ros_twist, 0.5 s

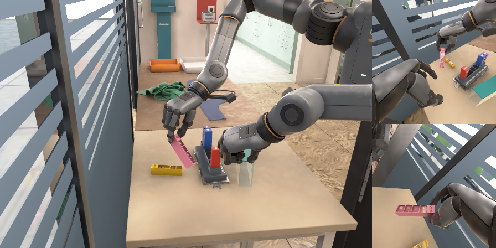R 511 -417 164, 33 -10 -94, 94 -1 33, 7, tips 16 29 123, 25 60 125, 6 45 63, -14 43 56. L 486 -212 172, -35 -25 -90, -60 80 1, 28, tips 17 -16 123, 26 -77 125, 6 -44 75, -13 -40 66. Base. Camera 1042 171 552, -64 -65 -40, -71 70 1

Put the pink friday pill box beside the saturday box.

right_twist: {linear: {x: -0.075, y: -0.011, z: 0.006}, angular: {x: -0.62, y: -0.17, z: 0.36}}
right_gripper: {position: 0.000}
right_thumb: {thumb_x: 0.004, thumb_y: 0.001, thumb_z: 0.000}
right_index: {index_x: 0.000, index_y: 0.000, index_z: 0.000}
right_middle: {middle_x: 0.000, middle_y: 0.000, middle_z: 0.000}
right_ring: {ring_x: 0.000, ring_y: 0.000, ring_z: 0.000}
left_twist: {linear: {x: 0.000, y: 0.000, z: 0.000}, angular: {x: 0.00, y: 0.00, z: 0.00}}
left_gripper: {position: 0.028}
left_thumb: {thumb_x: 0.000, thumb_y: 0.000, thumb_z: 0.000}
left_index: {index_x: 0.000, index_y: 0.000, index_z: 0.000}
left_middle: {middle_x: 0.000, middle_y: 0.000, middle_z: 0.000}
left_ring: {ring_x: 0.000, ring_y: 0.000, ring_z: 0.000}
cmd_vel: {linear: {x: 0.000, y: 0.000}, angular: {z: 0.000}}
